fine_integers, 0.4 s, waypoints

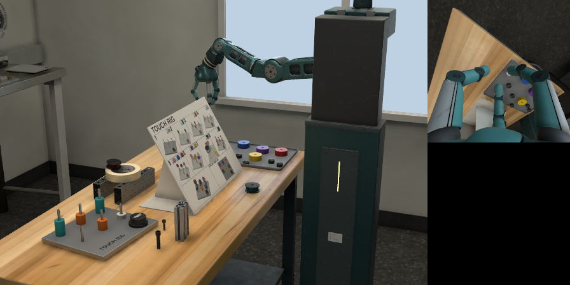R 218 643 169, 0 0 -100, 12 -99 0, 38, tips 0 -28 153, 24 14 152, -24 14 153. Base. Camera -1958 -393 780, 86 40 -31, 42 -91 -1
21766,64344,16862,31345,1943,-39,3849,0,-2753,15277,2364,1365,15236,-2409,1391,15286,0,0,0

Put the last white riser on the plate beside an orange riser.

19750,59911,12682,30034,9175,-55,3827,0,-2750,15282,2323,1353,15230,-2399,1385,15291,-12,0,-8
